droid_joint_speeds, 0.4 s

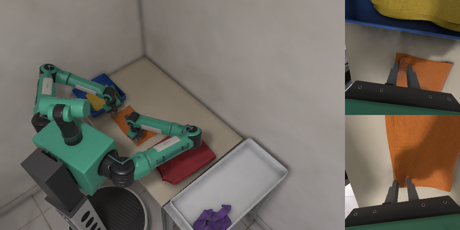R joints 81 25 -104 119 -106 80 16, 413 -37 30, 0 -1 -100, 99 -15 0, 21. L joints 87 49 -109 117 -102 72 -40, 490 216 29, 0 0 -100, 94 -34 0, 21. Torso joints 637. Base. Camera -300 -748 1543, 52 33 -79, 53 -85 0

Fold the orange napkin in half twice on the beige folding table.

[0.05, 0.00, 0.05, 0.07, 0.07, 0.05, 0.05, 0.81, 0.06, 0.05, 0.03, 0.08, 0.05, 0.06, 0.00, 0.81, 0.000, 0.000, 0.000, 0.000]
